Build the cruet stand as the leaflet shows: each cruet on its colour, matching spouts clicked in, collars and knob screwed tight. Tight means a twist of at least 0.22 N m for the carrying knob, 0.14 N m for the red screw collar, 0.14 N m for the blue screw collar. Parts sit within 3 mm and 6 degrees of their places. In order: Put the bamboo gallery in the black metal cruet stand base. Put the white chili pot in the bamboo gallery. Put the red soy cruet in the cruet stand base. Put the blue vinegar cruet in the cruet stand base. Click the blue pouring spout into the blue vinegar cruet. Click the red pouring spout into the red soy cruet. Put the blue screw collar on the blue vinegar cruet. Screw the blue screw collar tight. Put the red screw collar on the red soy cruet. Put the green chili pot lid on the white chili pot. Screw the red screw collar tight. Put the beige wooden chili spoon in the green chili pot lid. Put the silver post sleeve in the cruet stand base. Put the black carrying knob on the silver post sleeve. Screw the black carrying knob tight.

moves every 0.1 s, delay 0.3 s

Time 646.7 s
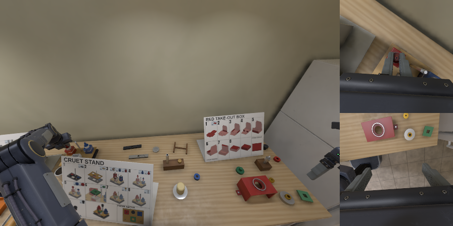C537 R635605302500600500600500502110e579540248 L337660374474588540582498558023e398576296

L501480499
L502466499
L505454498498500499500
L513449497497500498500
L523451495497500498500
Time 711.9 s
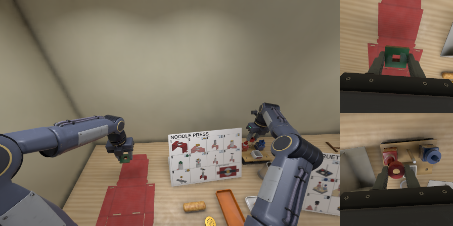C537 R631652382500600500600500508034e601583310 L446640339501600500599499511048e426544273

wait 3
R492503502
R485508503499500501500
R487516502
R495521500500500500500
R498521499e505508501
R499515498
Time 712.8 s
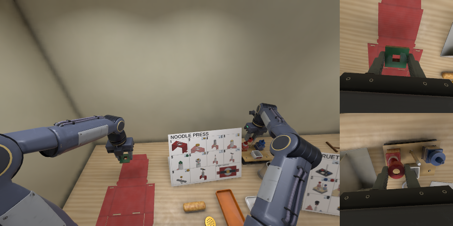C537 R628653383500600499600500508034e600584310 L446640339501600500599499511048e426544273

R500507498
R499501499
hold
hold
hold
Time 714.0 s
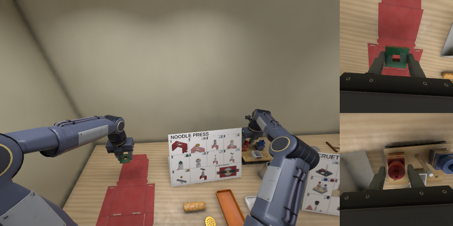C537 R627663383500600499600500508048e602586311 L446641339501600500599499511048e426544273

R500499499500450500500
R500499499500449500500
R499499499500448500500
R499499499500447500500
R499499499500448501500
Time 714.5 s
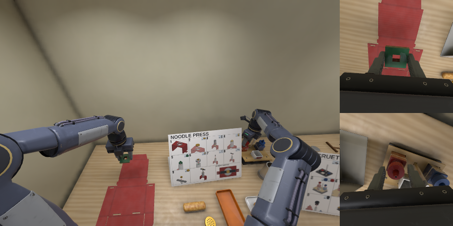C537 R627663383500600500583500556047e603587310 L446640339501600500599499511048e426544273

R500499499500448501500
R500499499501449500500
R499499500501448500500
R499499500501449500500e505507499
R499499499501453500500
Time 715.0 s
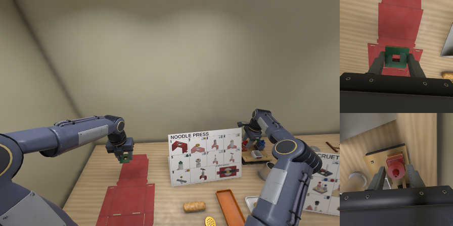C537 R627663383499600499500501600047e605589310 L446640339501600500599499511048e426544273

R499499498500470500500
R499499499500490500500
hold
R500499499500500500460
R500499499500500500460
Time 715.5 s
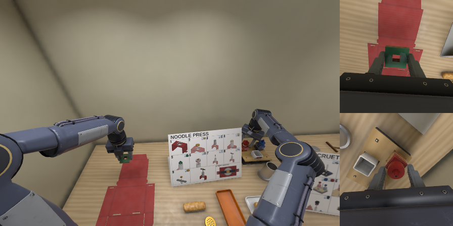C537 R627662383499600500425500566047e607591308 L446640339501600500599499511048e426544273

R499499499500500500460
R499499499500500500460
R499499499500500500490
R499499499500500500490
R499499499500504500490
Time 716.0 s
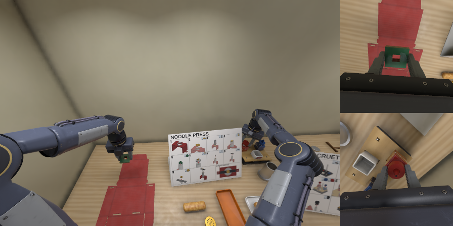C537 R627663383499600499424500565035e607591309 L446640339501600500599499511048e426544273

R499499498500521500500
R499499498500540499500
R499499498500549499500
R499499499500550500500
R499499499500550500500
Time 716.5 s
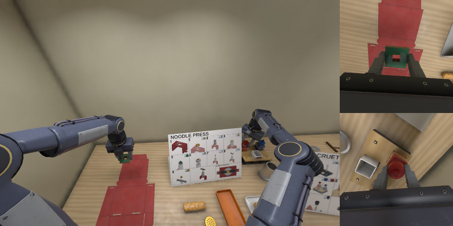C537 R627663383499600500440500580034e607591309 L446640339501600500599499511048e426544273

R499499499500550500500
R499499499500551500500
R499499498500550500500
R498499498500550500500e498499503
R498499499500549500500
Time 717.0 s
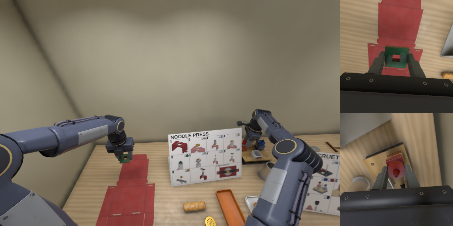C537 R627663383500600500530500596034e604588310 L446640339501600500599499511048e426544273

R498499499500550500500
R498499499500551500500
R498499499500550500500
R499499499500550500500
R499499499500550500500
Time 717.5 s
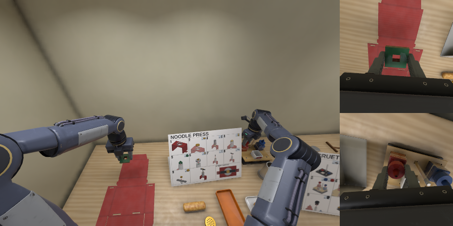C537 R627663383500600500595500531034e602586310 L446640339501600500599499511048e426544273

R499499499500546501514
R499499499500529500513
R499499499500511500500
hold
hold
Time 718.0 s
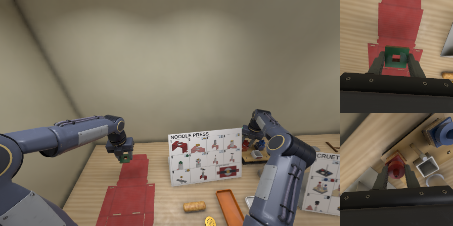C537 R627663383500600499585500447034e599585312 L446640339501600500599499511048e426544273

hold
R500499499500497500500
R500499499501478500500
R499499498501459500500
R499499498500449500500
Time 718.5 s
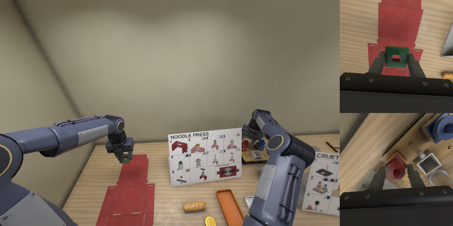C537 R627663383500600499583500444047e599585312 L446640339501600500599499511048e426544273

R500499499500448500500e508507498
R500499499500448500500
R500499499500449500500
R499499499500448500500
R500499499501447500500
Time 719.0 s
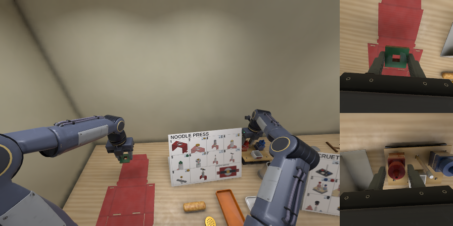C537 R627663383500600500595500530047e602587310 L446640339501600500599499511048e426544273

R499499499501448500500
R499499500500448500500
R499499500500448500500
R500499499500448500500
R500499499500449500500
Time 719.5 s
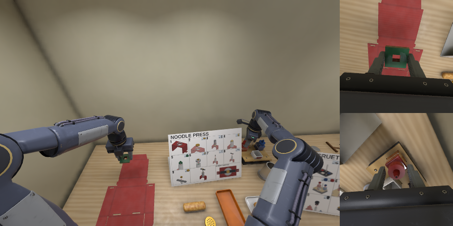C537 R627663383500600500537500593047e604588309 L446640339501600500599499511048e426544273

R499499499501448500500
R499499499501448501500
R500498499500451500500
R499499500500470500500
hold
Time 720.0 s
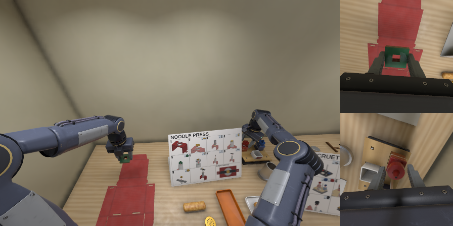C537 R627663383499600500443500582047e606590309 L446641339501600500599499511048e426544273

hold
R499499498500500500460
R499499499500500500460
R500499499500500500460
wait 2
R499499499500501500464
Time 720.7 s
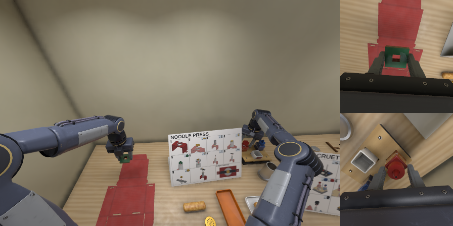C537 R627663383499600499417500556047e607591309 L446640339501600500599499511048e426544273

hold
hold
hold
hold
hold
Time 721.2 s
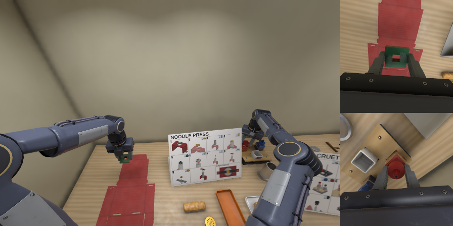C537 R627663383499600499418500557034e607591309 L446640339501600500599499511048e426544273

R499499499500521500500e500502499
R499499498500543499500
R499499498500552499500
R499499499500552500500
R499499499500553500500
R499499498500552500500
R499499498500552500500
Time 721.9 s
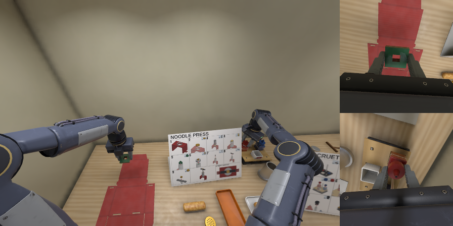C537 R627663383500600500465500594034e606590309 L446640339501600500599499511048e426544273

R499499498500552500500
R499499499499551500500
R499499499499551500500
R498499499500552500500e498499502
R498499498500553500500
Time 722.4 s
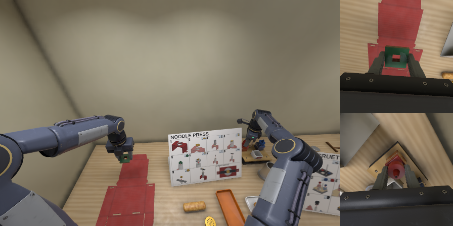C537 R627663383500600500559500581034e604588310 L446640339501600500599499511048e426544273

R498499498500552500500
R498499499500552500500
R498499499500551500500
R499499499500548501515
R499499499500531501513
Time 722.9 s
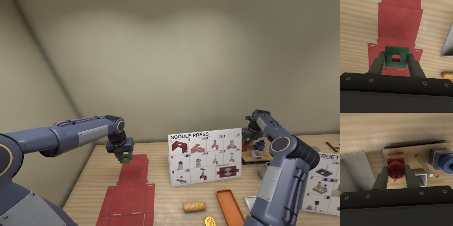C537 R627663383500600500599500486034e601586311 L446641339501600500599499511048e426544273

hold
hold
R499499499500500500500
hold
R499499498500497500500
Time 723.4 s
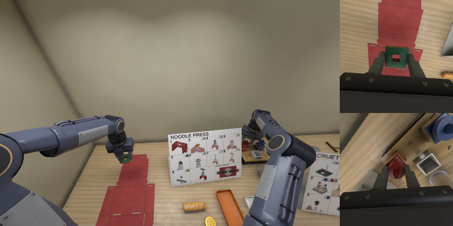C537 R627663383500600499582500443046e599585312 L446641339501600500599499511048e426544273

R499499498500478500500
R500499499501458500500
R500499499501449501500
R500499499500448500500
R500499499500449500500
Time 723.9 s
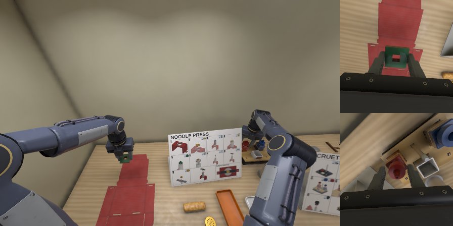C537 R627664383500600499593500463047e600585312 L446641339501600500599499511048e426544273

R500499499500448500500
R500499498500448500500
R500499499500448500500e506507497
R499499499501449500500
R499499499501449500500
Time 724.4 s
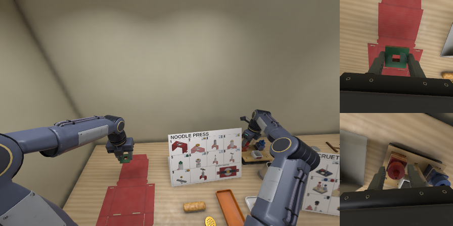C537 R627664383500600500582501557047e602587311 L446641339501600500599499511048e426544273

R500498499500448500500
R499499500500447500500
R499500500500448500500
R499499499501448500500
R500498499501449500500
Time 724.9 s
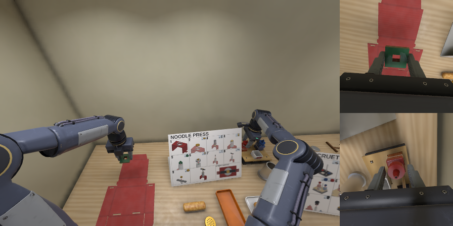C537 R627663383500600499499500600047e605589309 L446640339501600500599499511048e426544273

R500498499500452500500
R499499499500471500500
R499499499500489500500
R499499499
R499499499500500500460
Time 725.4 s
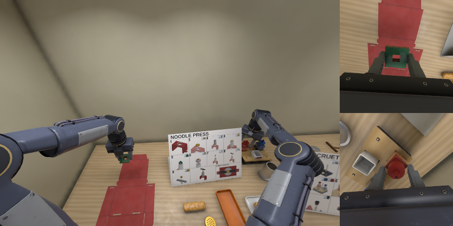C537 R627663383500600500420500560047e607591309 L446640339501600500599499511048e426544273

R499499499500500500460
R499499499500501500460
hold
R499499499500500500460
R499499499500500500490
R499499499500503500490
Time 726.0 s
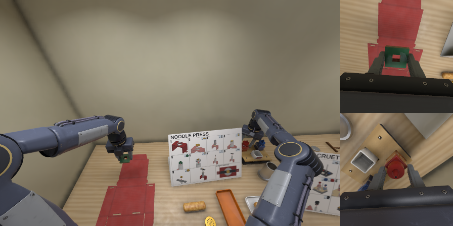C537 R627663383500600499418500557043e607591309 L446640339501600500599499511048e426544273

R499499498500521500490
R499499498500541500500
R499499499500550500500e498500501
R499499499500551500500
R499500499500553500500
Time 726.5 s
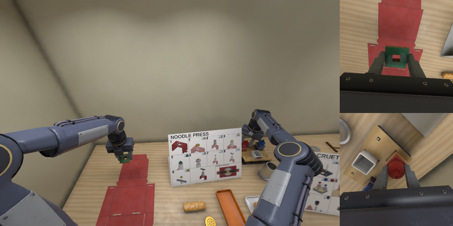C537 R627663383499600499426500568034e607591309 L446640339501600500599499511048e426544273

R499500498500552500500
R498500498500552500500
R498499498500553500500
R498500499499552500500
R498500499499552500500
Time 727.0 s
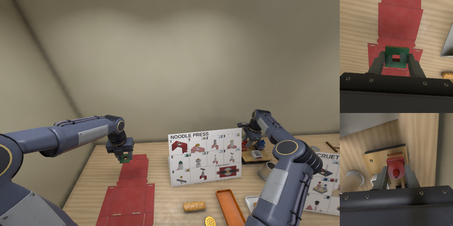C537 R627663383499600500513500599034e605589309 L446640339501600500599499511048e426544273

R498500499500553500500
R498500499500553500500
R498500499500552500500
R498500499500552500500e498501502
R498500499500551501500
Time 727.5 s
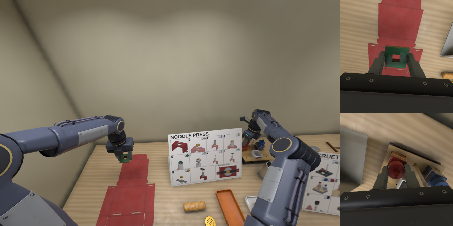C537 R627663383500600500590500543034e602587311 L446640339501600500599499511048e426544273

R499500499500547501514
R498500499500530501513
R498500499500512501500
hold
hold
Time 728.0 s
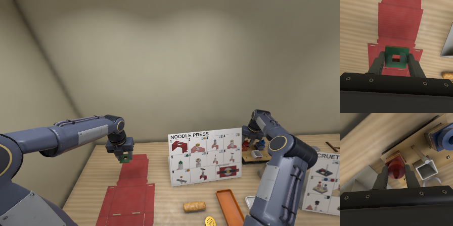C537 R627663383500600499588500452034e600586312 L446640339501600500599499511048e426544273

hold
hold
hold
R500498499500478500500
R500498499501456500500
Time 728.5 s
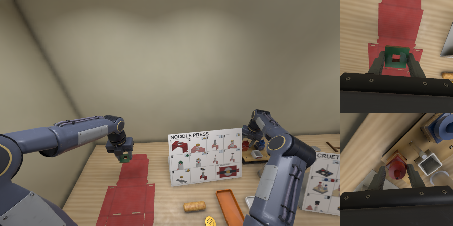C537 R627664383499600499582500443047e600586312 L446640339501600500599499511048e426544273

R500499498501449500500
R500499498500448500500
R500499499500448500500
R500500499501448500500
R500499499501448500500
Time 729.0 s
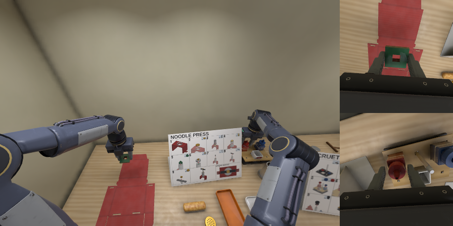C537 R627663383499600500600501501047e601586311 L446640339501600500599499511048e426544273

R500499499500448500500
R499499499500448500500
R499499499501448500500
R500499499501449500500
R500499500500447500500
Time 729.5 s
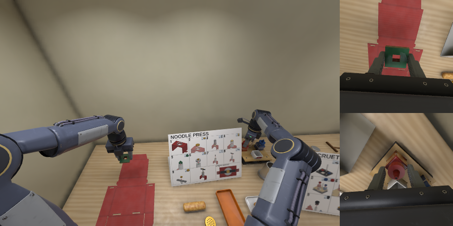C537 R627664383499600499554501584047e604588310 L446640339501600500599499511048e426544273

R499499500500447500500
R499499499501448500500e507506498
R499499499501448500500
R499499499501452500500
R499499499500469500500
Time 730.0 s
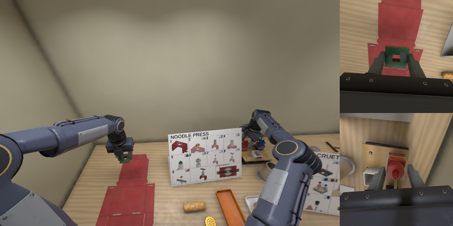C537 R627664383499600500452500588047e607591309 L446640339501600500599499511048e426544273

hold
hold
R499499499500500500460
R499499499500500500460
R499499499500500500460
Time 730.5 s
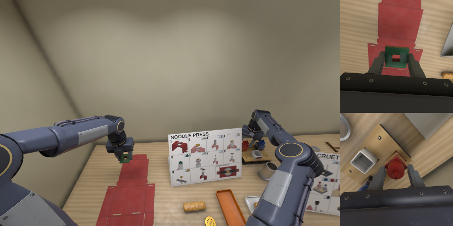C537 R627664383499600499418500557047e608592309 L446640339501600500599499511048e426544273

hold
R500499499500500500461
hold
R499499499501504500500
R499499499501522499500
R499499499500541499500
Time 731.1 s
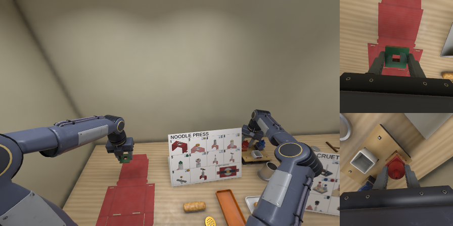C537 R627664383499600499417500556034e607592309 L446640339501600500599499511048e426544273

R500499499500550500500
R500499498500552500500
R500499498499553500500
R499499498499551500500
R499499498499551500500
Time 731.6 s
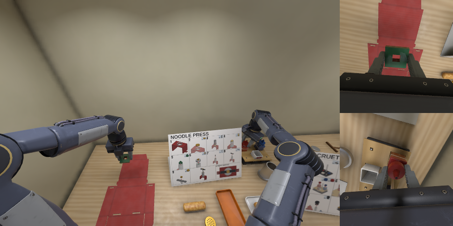C537 R627664383499600500466500594034e607590309 L446640339501600500599499511048e426544273

R499499498499553500500
R498499498499552500500e497500502
R498499498499553500500
R498499498500552500500
R498499498500552500500
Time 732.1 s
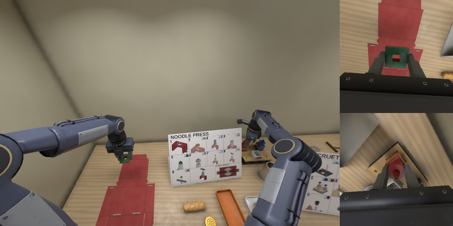C537 R627664383500600500567500575034e604588310 L446640339501600500599499511048e426544273

R498499498499552501500
R498499499499551501500
R497499499500552501500
R497499499500548500514
R498499499500530501513
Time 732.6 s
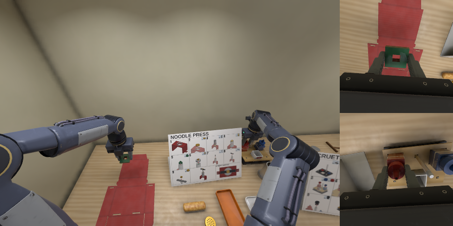C537 R627664383500600500600500496034e602586311 L446640339501600500599499511048e426544273

R498498499500511501500
hold
R499499499500496500500
R500499499500478500500
R500499499500459501500
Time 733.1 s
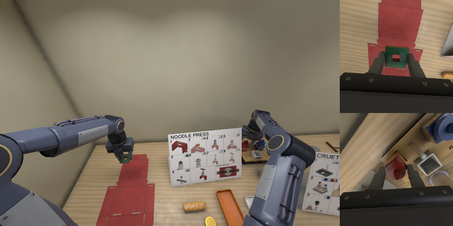C537 R627664383500600499582500443047e599585312 L446640339501600500599499511048e426544273

R501499498501450501500
R500500498501449500500
R500499498500448500500
R499498499500447500500e507507498
R500499499501447500500
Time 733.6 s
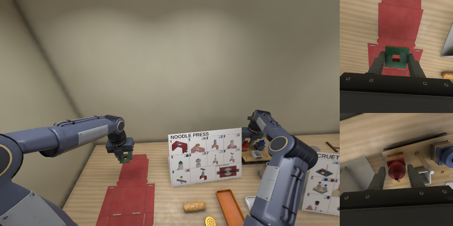C537 R627664383499600500600501500047e601586311 L446640339501600500599499511048e426544273

R500500499501451500500
R499499500500470500500
R500499499500489500500
R499499499
R499499499500501500460
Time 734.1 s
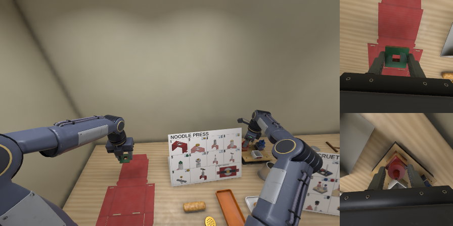C537 R627664383499600500560501580047e604588310 L446640339501600500599499511048e426544273

R499499499500501500460
R499499499500500500460
hold
hold
R499499499500500499465
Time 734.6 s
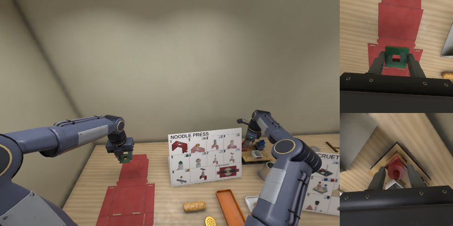C537 R627664383499600500557501582047e604589310 L446640339501600500599499511048e426544273

R499499499500503499500
R500499499500517500500
R500499499500531500500
R499499498500536500500
R499499498500534500500
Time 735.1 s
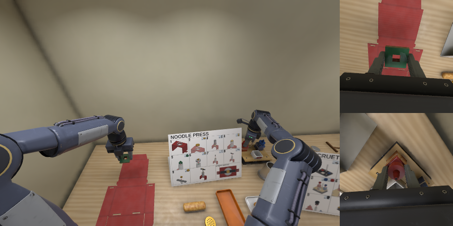C537 R627664383499600499565501576034e604588310 L446640339501600500599499511048e426544273

R499499498500529500500
R499499499500523500500
R499499499500516500500
hold
hold
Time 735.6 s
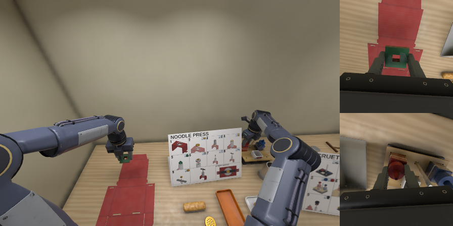C537 R627664383500600500594500535033e603587310 L446640339501600500599499511048e426544273

R499499498499503500515
hold
hold
hold
hold
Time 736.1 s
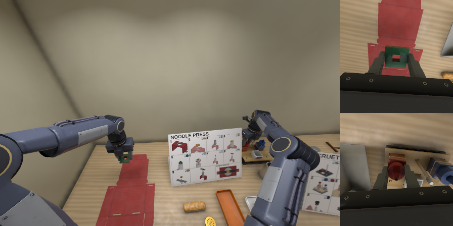C537 R627664383500600500596500527033e602587311 L446640339501600500599499511048e426544273

hold
R499497499 L499498499
R499489499 L500489499
R500479499 L500477499
R499466498 L500463498
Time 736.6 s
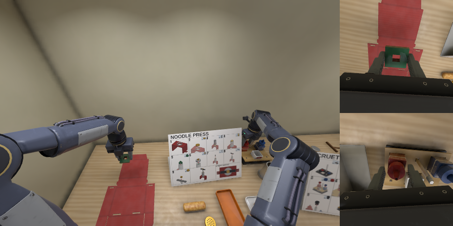C537 R627664383500600499597500525048e602587311 L446640339501600500599499511048e426544273

R497456496 L499453498
R494453491 L499448498
R491454484 L499450499
R488455479 L499459499
R486456475 L499470499
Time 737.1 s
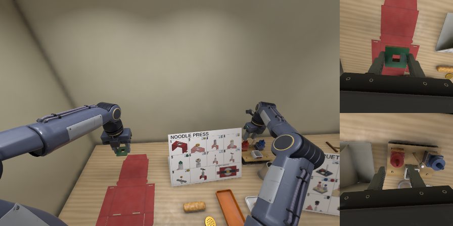C537 R626648382500600500597500525048e600582309 L446622339501600501599499511048e426542266

R485458474 L499484499
R485459474e496475473
R485460474
R487461475
R489469481
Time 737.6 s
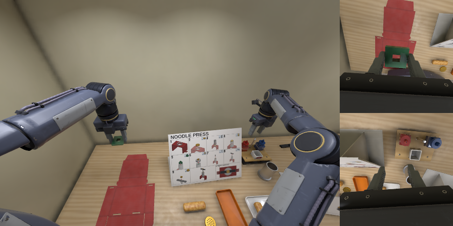C537 R620625371500600500597500525048e597565297 L446606339501600500599499511048e426542263

R492479487
R495489493
R498496497
hold
hold
